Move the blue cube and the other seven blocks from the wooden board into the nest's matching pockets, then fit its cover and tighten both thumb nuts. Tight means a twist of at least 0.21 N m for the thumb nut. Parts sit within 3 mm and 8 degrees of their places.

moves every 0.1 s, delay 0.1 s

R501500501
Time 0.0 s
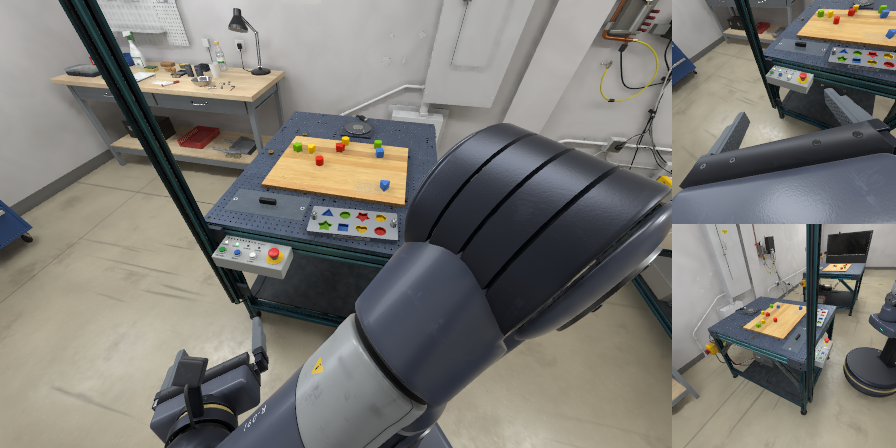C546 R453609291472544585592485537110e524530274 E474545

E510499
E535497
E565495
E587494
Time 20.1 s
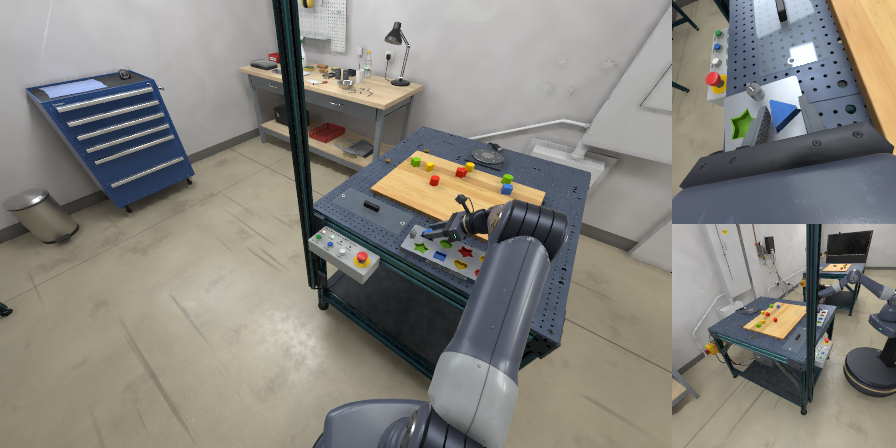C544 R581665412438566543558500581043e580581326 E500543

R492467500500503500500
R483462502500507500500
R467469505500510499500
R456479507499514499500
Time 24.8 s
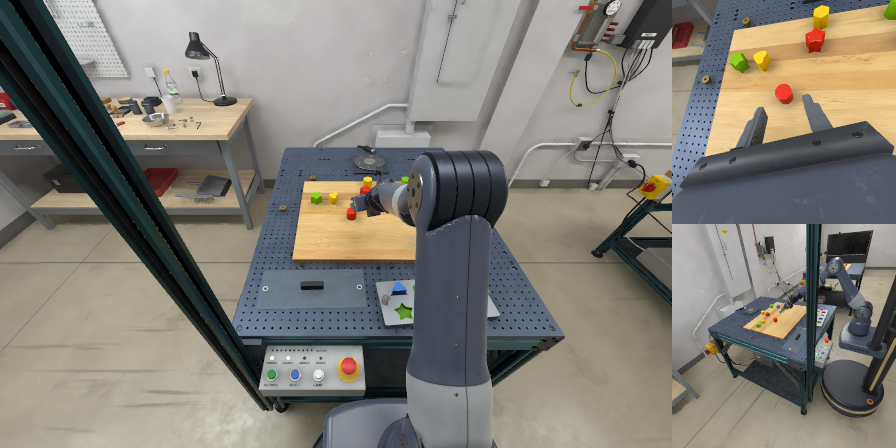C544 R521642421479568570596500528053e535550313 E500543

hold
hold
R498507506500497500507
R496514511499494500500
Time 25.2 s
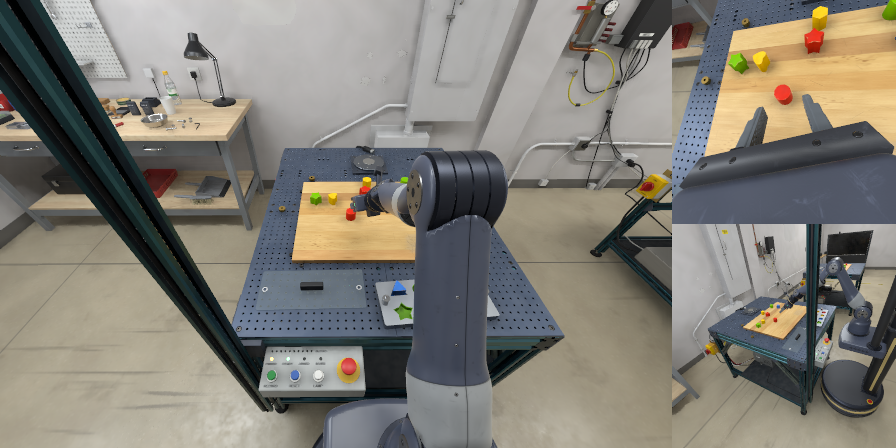C544 R521642421479568570596500528053e535550314 E500543

R495519515498491499500
R494521517498489499500
R494519515499490500500
R495516512499493500500
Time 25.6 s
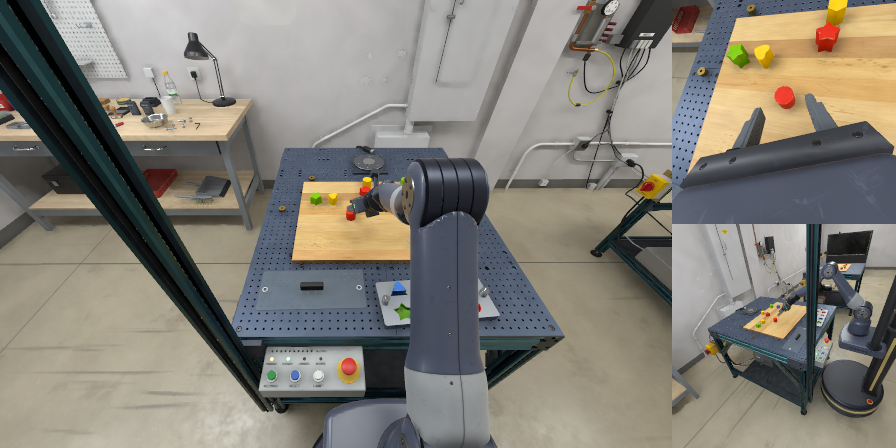C544 R519650428472570566592500540060e536558322 E500543

R498508506
R500501501500499500500
hold
hold
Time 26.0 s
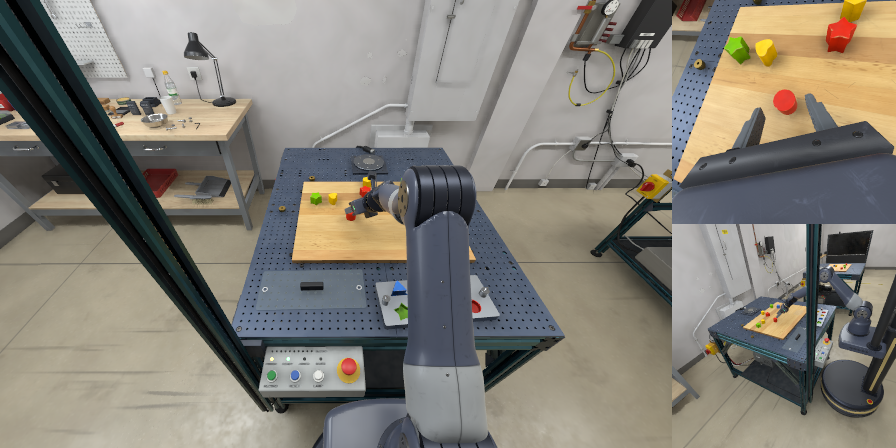C544 R517654431468571563589500546060e537563327 E500543

R498505503
R496511506
R494514509
R494515510
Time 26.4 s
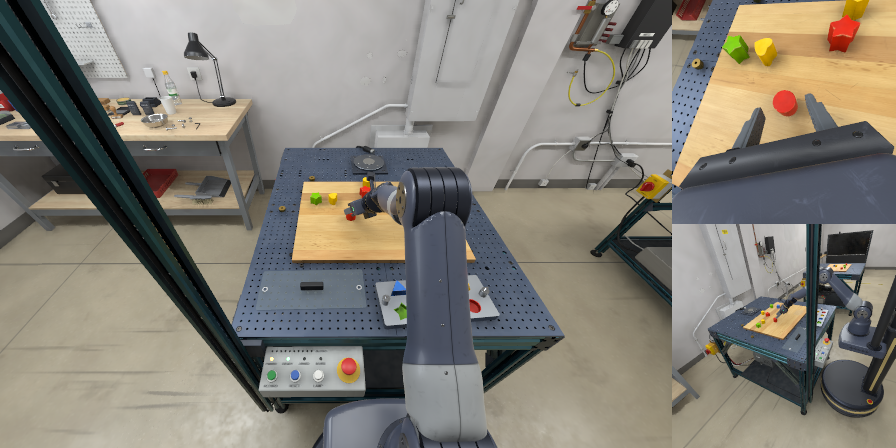C544 R516657433468571563589500546060e536565328 E500543

R494514509
R496510506
R498504502
hold
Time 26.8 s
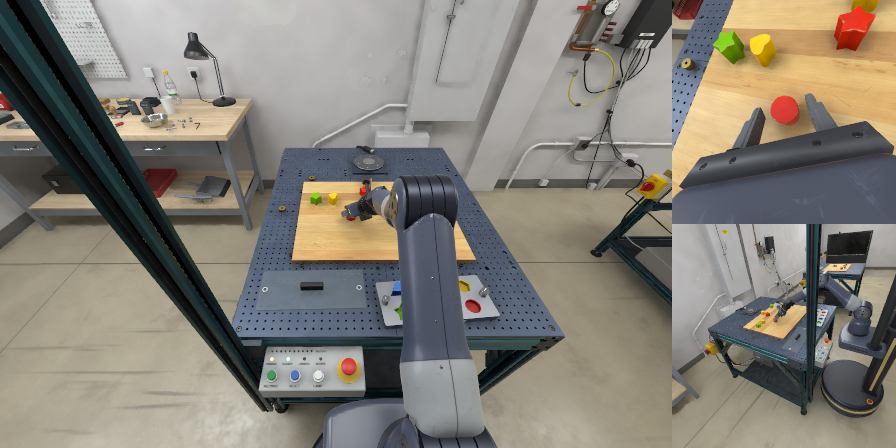C544 R514663437467571563589500546060e535571333 E500543

hold
R501499500500500500460
R501499500500500500460
R501499499500500500460
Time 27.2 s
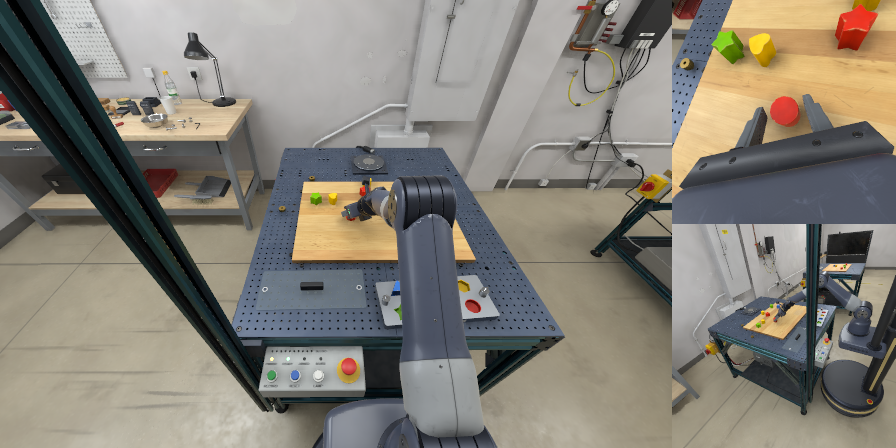C544 R514663437468571563589500546050e535571333 E500543

R500499499500500500460
R500499499500500500462
hold
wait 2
R501489499
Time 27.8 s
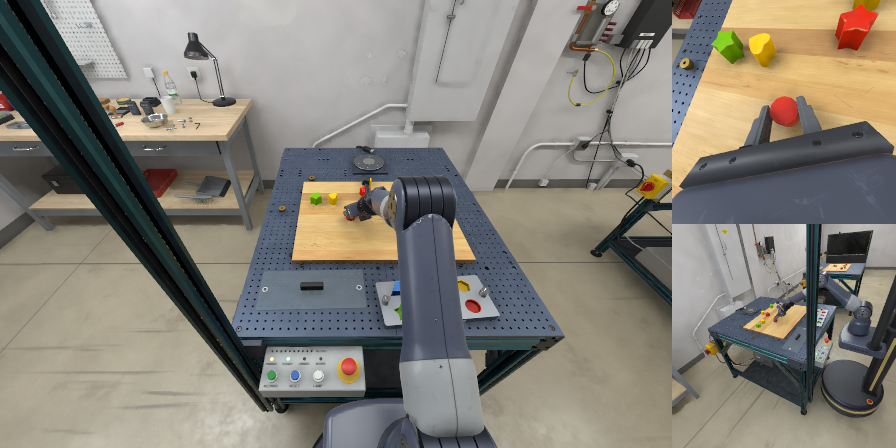C544 R514663437468571563589500546037e535572333 E500543

R502479498
R506470492500501500500
R513468485
R522474475500502500500
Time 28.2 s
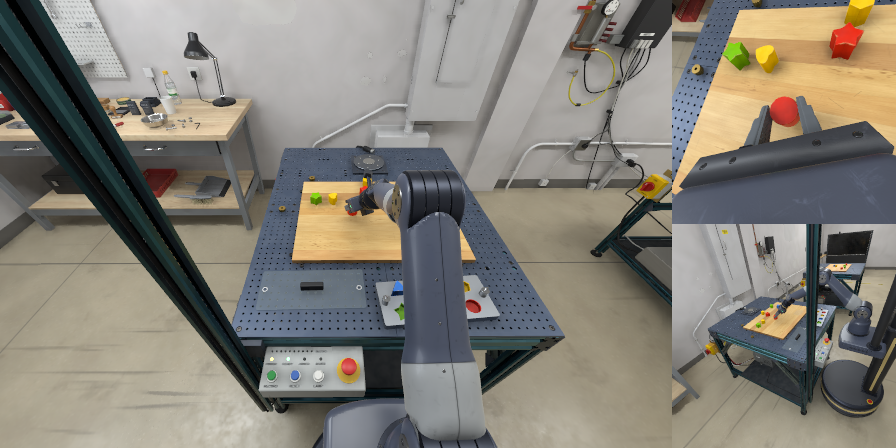C544 R515654435468571563589500545037e535567329 E500543

R530484466500503500500
R534493462500503500500
R536497460500503500500
R535500460500504500500
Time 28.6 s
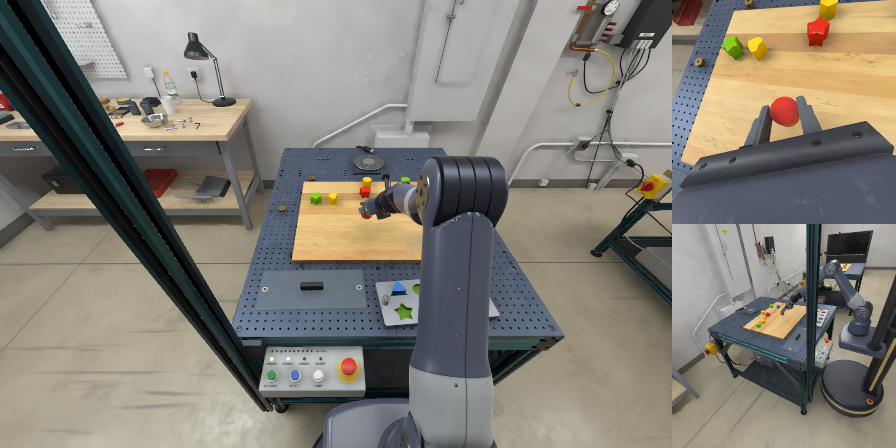C544 R528648420471571564591500541037e540555319 E500543

R534500460500504500500
R535500460500504500500
R535500460500504500500
R535500461499504500500
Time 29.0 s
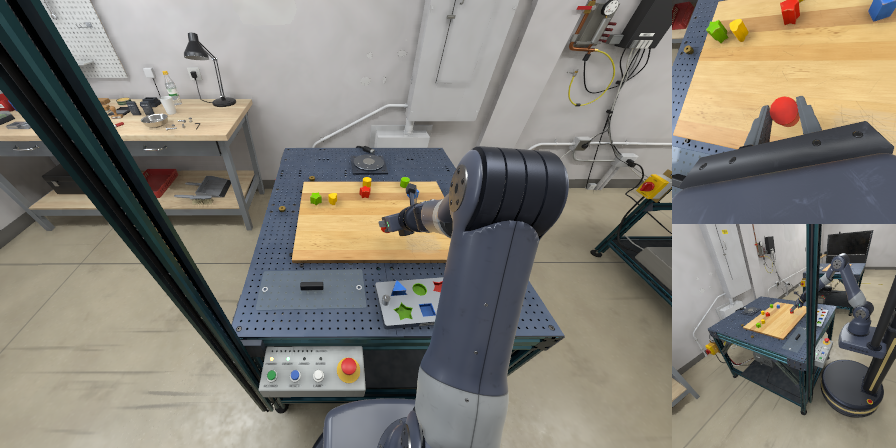C544 R543648403475570567593500536037e546547308 E500543

R535500461499505500500
R535500461500505500500
R535500460500505499500
R536500460500505499500
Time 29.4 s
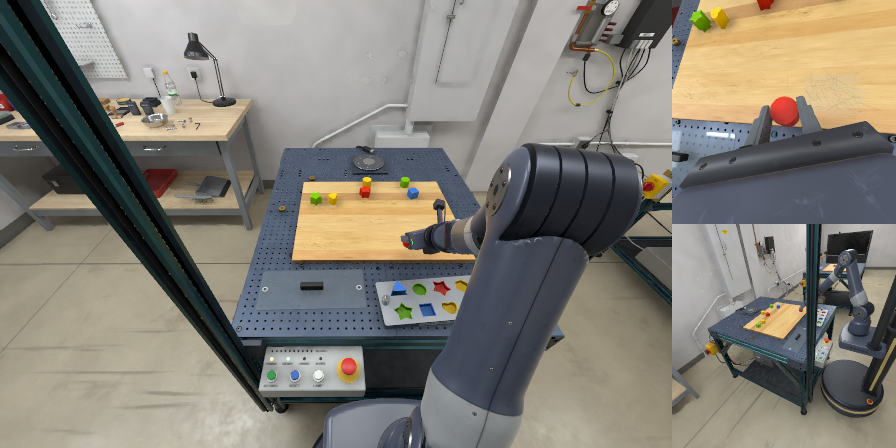C544 R558648386479570568596500529037e551542298 E500543

R535500461500504500500
R535500460499504500500
R535500460499504500500
R535500461500504500500
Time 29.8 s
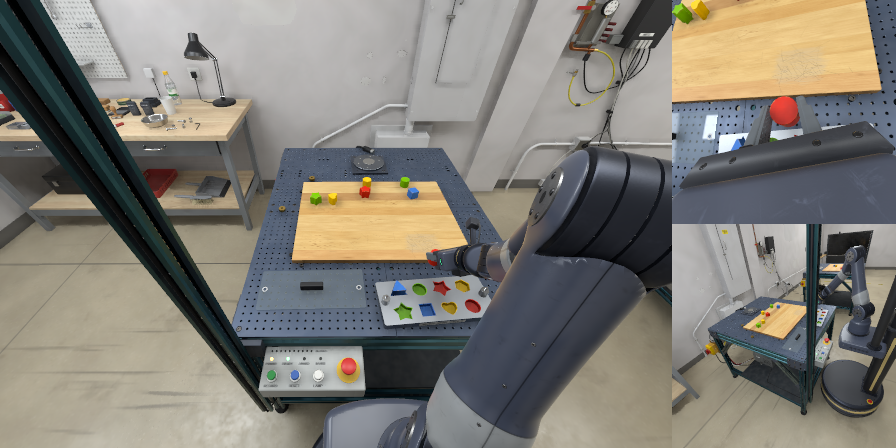C544 R573648368484571569597500522037e556538288 E500543

R534501461500504500500
R535503460500504500500
R533507463499504500500
R529515468499503500500
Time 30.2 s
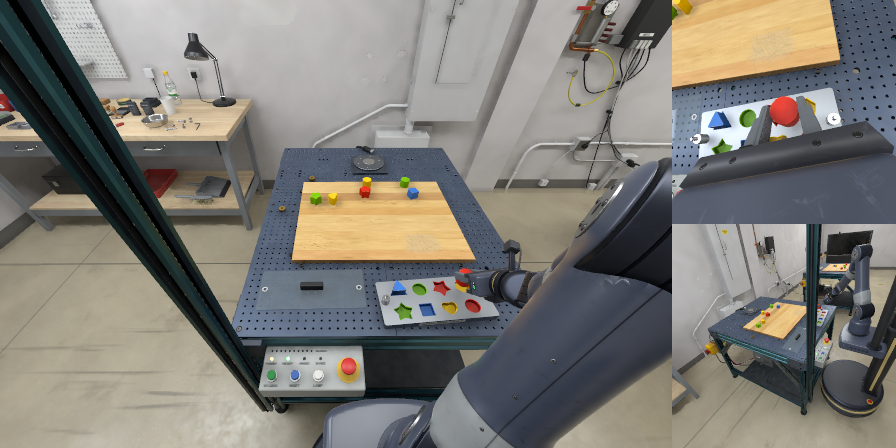C544 R588649351488570570599500516037e561537280 E500543

R522522476500502500500
R513524486500502500500
R504520495
R500512499
